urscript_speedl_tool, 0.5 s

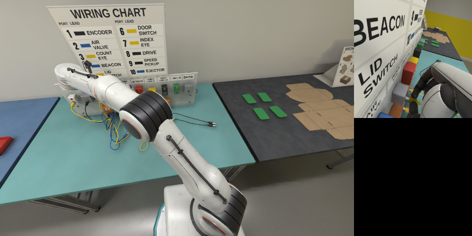R -288 502 581, -4 93 37, 99 0 11, 0, tips 22 52 153, 26 80 157, 9 65 89, -15 61 80, -31 59 72. Base. Head -8 49. Camera 1495, 0 75 66, 100 0 0

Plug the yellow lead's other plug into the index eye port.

speedl(in_tool([-0.015, 0.000, -0.004, 0.00, 0.00, 0.00]), a=5)
rq_move(255)
set_thumb([0.000, 0.000, 0.000])
set_index([0.000, 0.000, 0.000])
set_middle([0.000, 0.000, 0.000])
set_ring([0.000, 0.000, 0.000])
set_little([0.000, 0.000, 0.000])
set_base([0.000, 0.000, 0.000])
set_head([0.00, 0.00])
